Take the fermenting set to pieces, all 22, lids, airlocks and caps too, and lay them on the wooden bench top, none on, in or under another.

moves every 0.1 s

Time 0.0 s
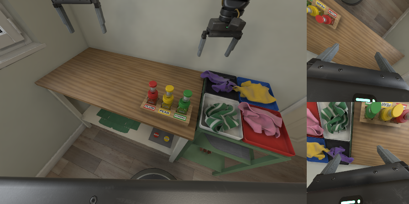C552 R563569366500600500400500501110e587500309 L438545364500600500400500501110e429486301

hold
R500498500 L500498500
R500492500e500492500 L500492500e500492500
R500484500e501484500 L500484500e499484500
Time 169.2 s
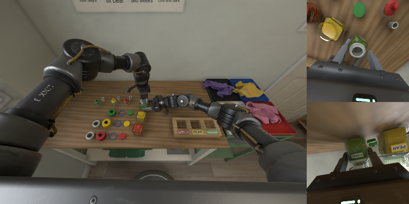C552 R482664368412544518480500402058e583608311 L482652368500600500478500598060e441554331

hold
hold
hold
L499497500
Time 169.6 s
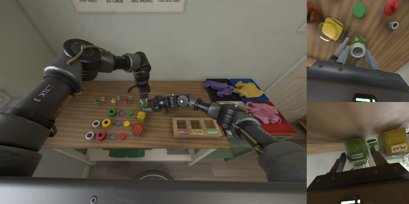C552 R482664368412544518480500402073e583608311 L482652368500600500479500598047e441554331

L499494500
L500489500
L500486500
L500487500
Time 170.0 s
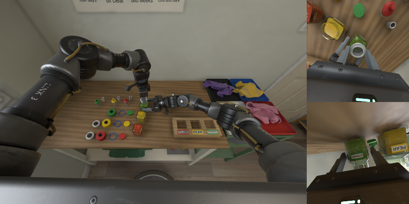C552 R482664368412544518480500402073e583608311 L482648368500600500479500598047e440552331

L500491500
L500495500
hold
hold
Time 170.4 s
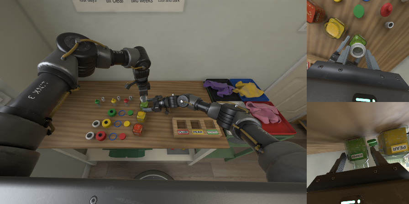C552 R482664368412544518480500402073e583608311 L482645368500600500478500598047e440550331

hold
R504497499 L493500498
R509495498 L484499497
R517491496 L469498495
R523487494 L457498493e457491499
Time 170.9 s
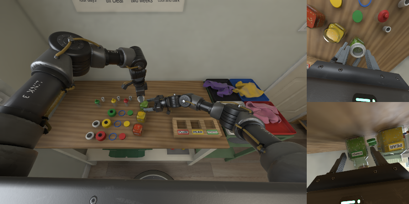C552 R486662367412544518480500402073e587607311 L476645367500600500478500598047e433549331

R528481494 L448501492e449491496
R528475493 L446504491
R527466492 L445508491
R524456491500500500527 L445509492
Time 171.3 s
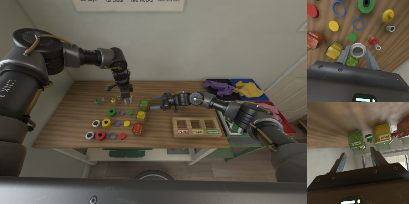C552 R496654365412544519479500402073e601603308 L457646364500600500478500598047e413547329

R522453488 L444512491
R519455486500499500500 L445512491e457502486
R514465489 L445512491e461500485
R509477493 L446513491e461504483
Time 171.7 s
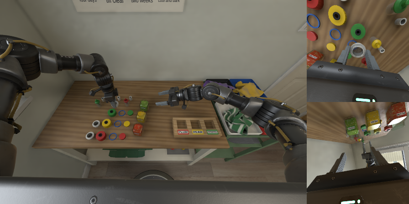C552 R505636360412545519479500402073e613595306 L435651361500600500479500598047e396549323

R504490496 L449517492
L452522493e467520483
L461527495
L470531495
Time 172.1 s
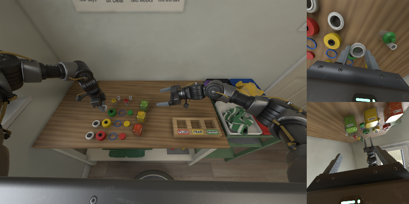C552 R506632359412544518480500402100e615593305 L413660357500600500479501598047e383555317

L483527497
L492521498
R501500500 L498514500
L500508500501500500514
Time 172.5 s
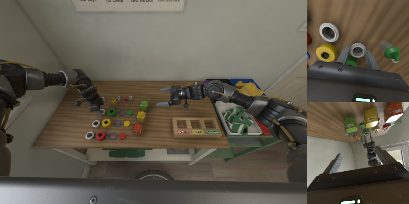C552 R506632359412544518480500402100e615593305 L408668356500600500478500598047e382561316

L501503500501500500510
hold
hold
hold
L500500500
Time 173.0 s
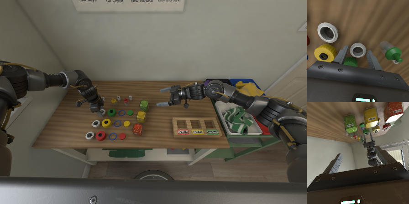C552 R506632359412544518480500402100e615593305 L408670356500600500478500598057e382562315

hold
hold
L500495500
L500490500
L500480500
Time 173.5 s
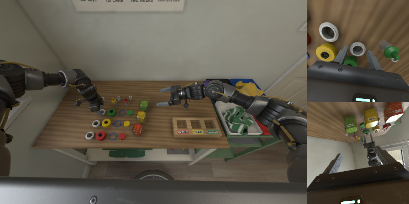C552 R506632359412544518480500402100e615593305 L408667356500600500479500598057e381561315

L500472499
L500462500
L498457499e492471494
L493453496e489467490
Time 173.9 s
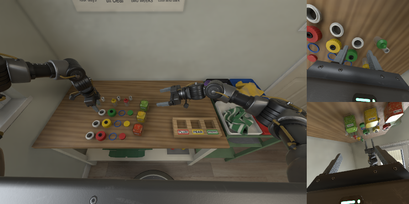C552 R506632359412544518480500402100e615593305 L408652356500600501479499598057e378552313

L486451492499500500540
L478452487499500500540
L472453485499500500540
L470457484500500500531
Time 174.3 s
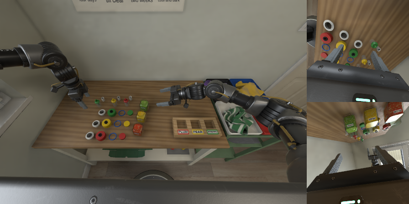C552 R506632359412544518480500402100e615593305 L398632351500600500478500598091e370540305

L472461484
L479470488
L487481492
L494491497
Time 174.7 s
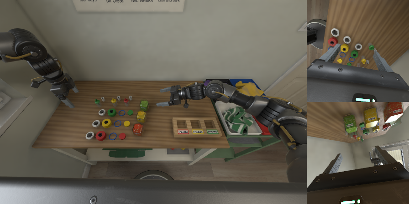C552 R506632359412544518480500402100e615593305 L391621347500600501479499598100e363534296

hold
hold
hold
hold
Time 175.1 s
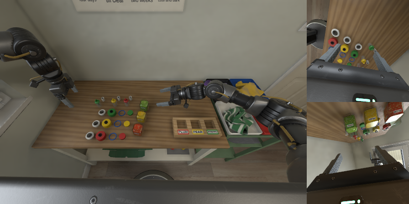C552 R506632359412544518480500402100e615593305 L391621347500600500479500598100e363534295

hold
hold
hold
hold
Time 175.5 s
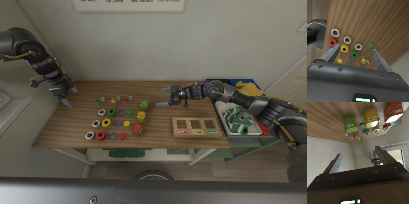C552 R506632359412544518480500402100e615593305 L391621347500600500479500598100e363534296

hold
hold
hold
hold
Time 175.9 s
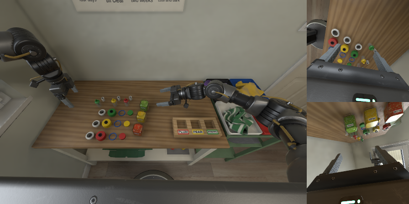C552 R506632359412544518480500402100e615593305 L391621347500600500479500598100e363534296

done
